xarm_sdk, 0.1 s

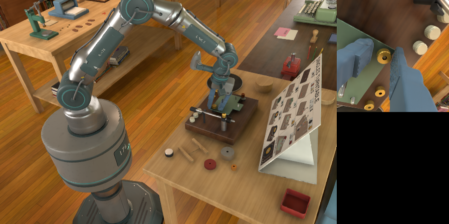R 523 191 74, -24 1 -97, -97 2 24, 29. Base. Camera 663 -803 876, -25 73 -63, 97 24 -10
arm.set_servo_cartesian([523.2, 190.5, 74.0, 166.3, 0.1, -91.2])
arm.set_gripper_position(278)
base.move(0.0, 0.0, 0.0)

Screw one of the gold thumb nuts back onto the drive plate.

arm.set_servo_cartesian([524.7, 184.1, 72.6, 165.8, 0.0, -61.2])
base.move(0.0, 0.1, 0.0)
